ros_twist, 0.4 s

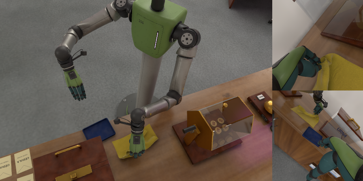R 569 -130 170, 1 0 -100, 39 92 0, 96, tips 15 -12 123, 21 106 124, 4 106 125, -13 107 122, -28 104 102. L 641 302 59, 5 6 -100, -81 -58 -8, 0, tips 16 -44 122, 22 -55 127, 4 -52 125, -13 -47 121, -27 -49 110. Camera 928 447 1094, -49 -29 -82, -59 81 6

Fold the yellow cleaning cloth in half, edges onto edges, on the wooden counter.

right_twist: {linear: {x: 0.000, y: 0.000, z: 0.000}, angular: {x: 0.00, y: 0.00, z: 0.00}}
right_gripper: {position: 0.096}
right_thumb: {thumb_x: 0.000, thumb_y: 0.000, thumb_z: 0.000}
right_index: {index_x: 0.000, index_y: 0.000, index_z: 0.000}
right_middle: {middle_x: 0.000, middle_y: 0.000, middle_z: 0.000}
right_ring: {ring_x: 0.000, ring_y: 0.000, ring_z: 0.000}
right_little: {little_x: 0.000, little_y: 0.000, little_z: 0.000}
left_twist: {linear: {x: 0.019, y: -0.074, z: 0.061}, angular: {x: 0.10, y: -0.12, z: 0.33}}
left_gripper: {position: 0.000}
left_thumb: {thumb_x: 0.000, thumb_y: 0.000, thumb_z: 0.000}
left_index: {index_x: 0.000, index_y: 0.000, index_z: 0.000}
left_middle: {middle_x: 0.000, middle_y: 0.000, middle_z: 0.000}
left_ring: {ring_x: 0.000, ring_y: 0.000, ring_z: 0.000}
left_little: {little_x: 0.000, little_y: 0.000, little_z: 0.000}
